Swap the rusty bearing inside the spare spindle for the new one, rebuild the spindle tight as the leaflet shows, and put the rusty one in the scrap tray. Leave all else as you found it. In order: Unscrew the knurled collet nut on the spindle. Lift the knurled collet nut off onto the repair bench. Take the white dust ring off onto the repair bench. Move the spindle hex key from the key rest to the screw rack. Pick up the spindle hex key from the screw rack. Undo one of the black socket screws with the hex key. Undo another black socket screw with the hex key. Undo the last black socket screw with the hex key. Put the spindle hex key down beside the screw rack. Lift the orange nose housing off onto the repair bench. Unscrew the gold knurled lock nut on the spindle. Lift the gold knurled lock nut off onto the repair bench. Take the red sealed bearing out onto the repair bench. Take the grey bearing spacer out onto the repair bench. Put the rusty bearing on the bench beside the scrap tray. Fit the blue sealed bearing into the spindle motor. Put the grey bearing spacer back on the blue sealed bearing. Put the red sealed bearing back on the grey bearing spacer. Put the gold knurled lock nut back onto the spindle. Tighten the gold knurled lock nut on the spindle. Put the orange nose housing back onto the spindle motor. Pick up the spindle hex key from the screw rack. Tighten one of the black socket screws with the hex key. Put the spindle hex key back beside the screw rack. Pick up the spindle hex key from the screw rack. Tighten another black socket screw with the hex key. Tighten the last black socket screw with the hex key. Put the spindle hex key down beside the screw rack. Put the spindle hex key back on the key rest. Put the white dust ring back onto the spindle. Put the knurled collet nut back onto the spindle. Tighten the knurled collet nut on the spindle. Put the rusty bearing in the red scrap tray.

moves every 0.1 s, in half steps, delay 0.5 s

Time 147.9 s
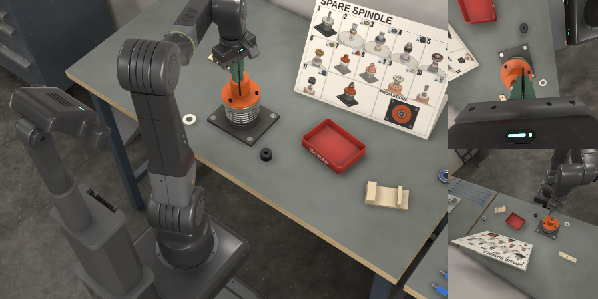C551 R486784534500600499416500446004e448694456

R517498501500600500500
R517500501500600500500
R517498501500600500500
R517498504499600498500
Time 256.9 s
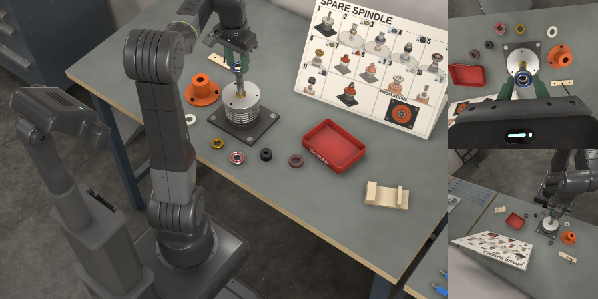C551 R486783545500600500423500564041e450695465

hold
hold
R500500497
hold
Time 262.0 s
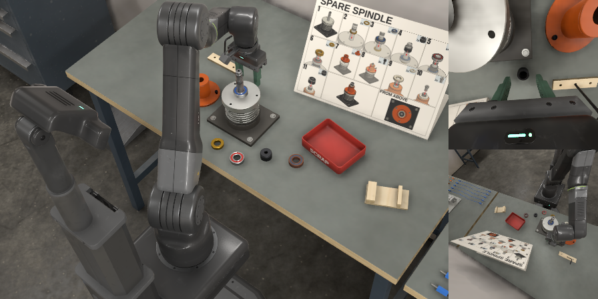C551 R492827575500600500423500564054e460713507

R502530499
R500516497
hold
hold
hold
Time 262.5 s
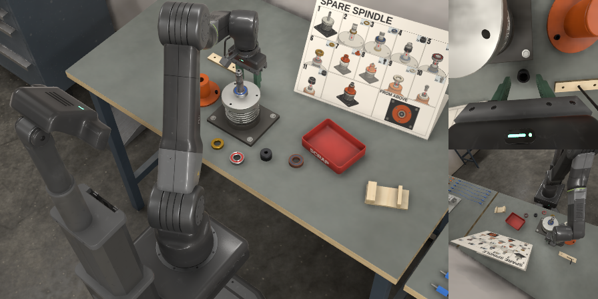C551 R492830575500600500424500565054e461715510

hold
hold
R499498498500500500460
R499498498500500500460
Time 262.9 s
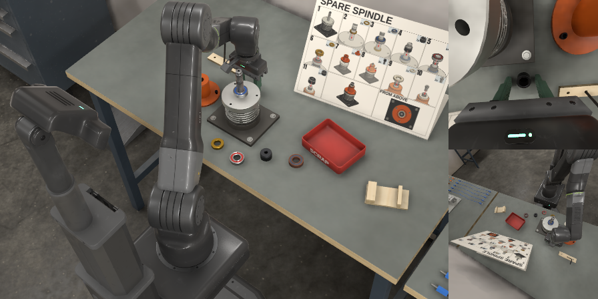C551 R493836575500600500424500565050e461717512

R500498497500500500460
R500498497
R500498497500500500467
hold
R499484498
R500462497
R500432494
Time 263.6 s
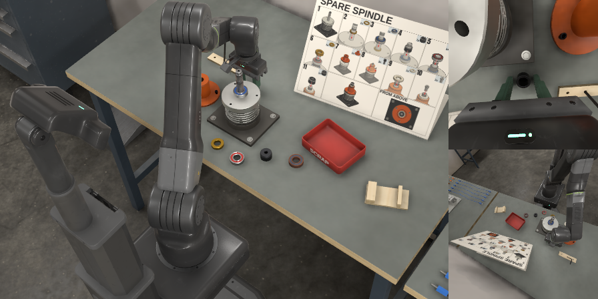C551 R492836575500600500424500565044e461716512

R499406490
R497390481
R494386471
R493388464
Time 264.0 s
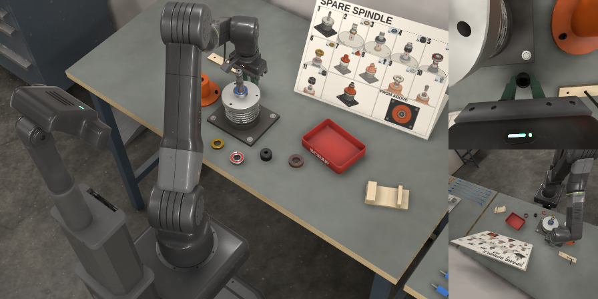C551 R492835575500600500424500565029e461716511

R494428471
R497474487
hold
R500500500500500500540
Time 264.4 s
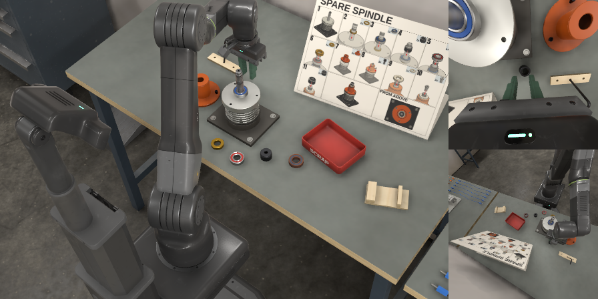C551 R492816573500600500424500565013e459709501

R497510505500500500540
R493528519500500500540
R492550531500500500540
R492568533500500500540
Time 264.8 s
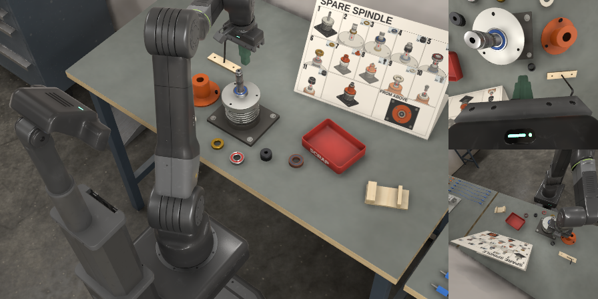C551 R491801568500600500424500565000e456703491

R492576528500500500520
R494576518
R496564508
R498548501
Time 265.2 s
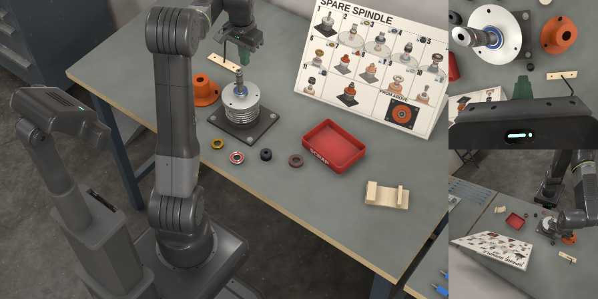C551 R490804570500600500424500565008e457705494

R500528497
R500510497
hold
hold
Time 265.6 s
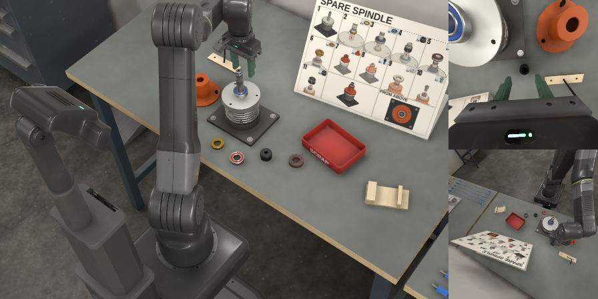C551 R489820576500600499424500565050e458711505

hold
hold
hold
hold
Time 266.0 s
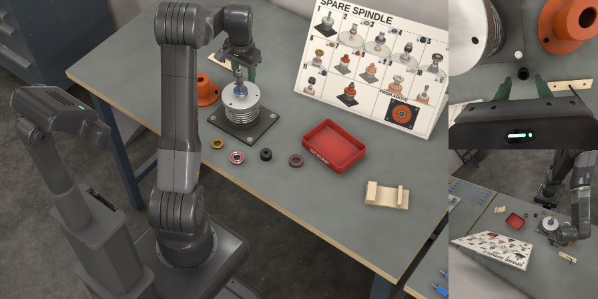C551 R489827577500600500424500565050e458714508

R502518499
R503538497502498499500
R502542499
R500530497
R499518496
hold
R500498500501500502500
hold
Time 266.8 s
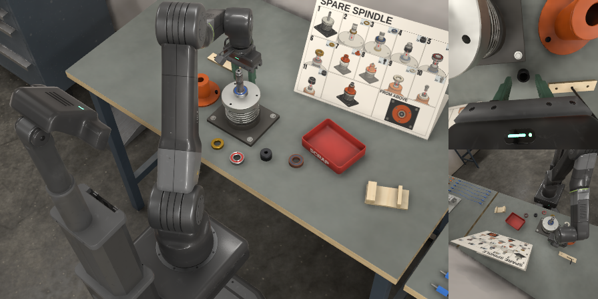C551 R489831577500600500424500564050e459715510

hold
R500498497500500500460
R500498497500500500460
R500498497500500500460
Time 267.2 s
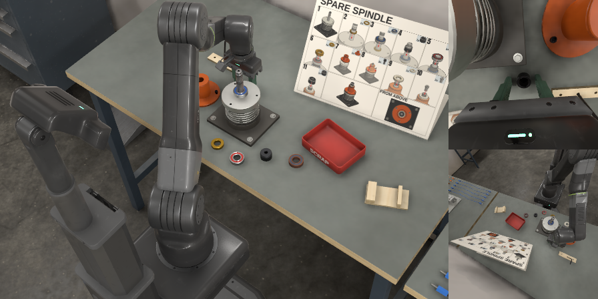C551 R489836577500600500423500564050e459717513

hold
R500498497500500500460
hold
R500494497
R500474497
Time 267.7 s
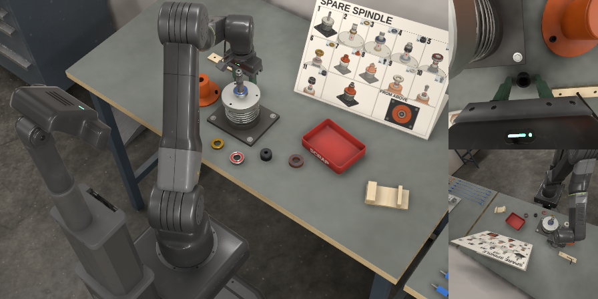C551 R489836577500600500423500564050e459717513

R499446496
R498416491
R498396486
R499386474
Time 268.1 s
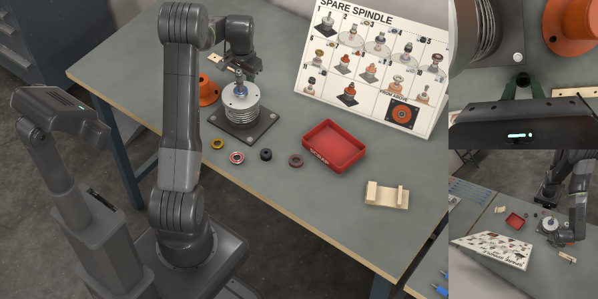C551 R489836577500600500423500564029e459717513

R499386464
R497390456
R496394446
R495398436
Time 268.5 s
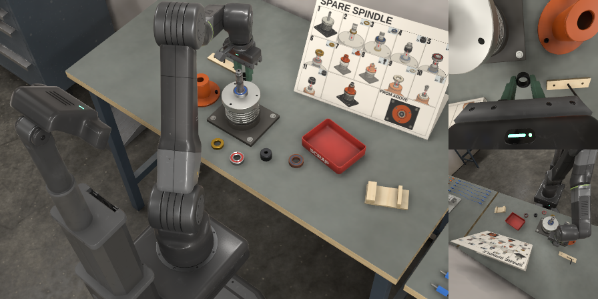C551 R489822576500600500423500564029e458713507

R495406429
R495424423
R495444423
R494474434
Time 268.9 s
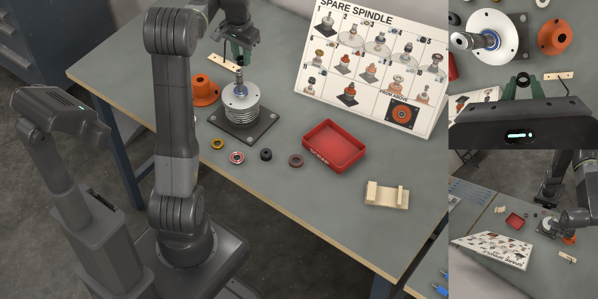C551 R488798568500600501423500564029e455704492

R494504450
R497526471
R501532489
R500522497
